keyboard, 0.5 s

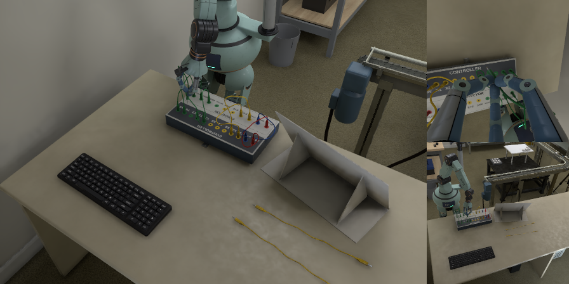R -97 926 1179, -26 97 0, -34 -9 94, 6, tips 0 -17 147, 8 -2 141, -7 -3 141. Base. Camera 1147, 0 71 70, 100 0 0

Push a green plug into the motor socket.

> d46 r3 w32 i11 q24 j12 z3
